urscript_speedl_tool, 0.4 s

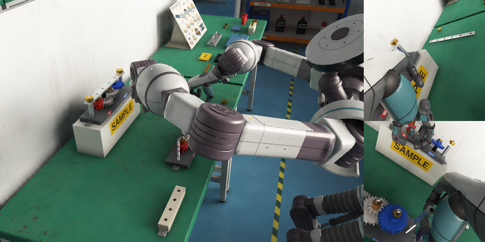R 62 760 1291, -9 100 2, -95 -9 30, 5, tips 25 38 133, 27 71 135, 9 56 79. L -160 723 1213, -3 100 6, 40 7 -91, 16, tips 24 -33 133, 26 -84 135, 9 -54 93. Base. Camera 877, 0 55 84, 100 0 0

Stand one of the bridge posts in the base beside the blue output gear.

speedl(in_tool([-0.002, -0.011, 0.112, 0.00, 0.00, 0.00]), a=5) # right
rq_move(255) # right
set_thumb([0.000, 0.000, 0.000]) # right
set_index([0.000, 0.000, 0.000]) # right
set_middle([0.000, 0.000, 0.000]) # right
speedl(in_tool([0.000, 0.000, 0.000, 0.00, 0.00, 0.00]), a=5) # left
rq_move(221) # left
set_thumb([0.000, 0.000, 0.000]) # left
set_index([0.000, 0.000, 0.000]) # left
set_middle([0.000, 0.000, 0.000]) # left
set_base([0.000, 0.000, 0.000])
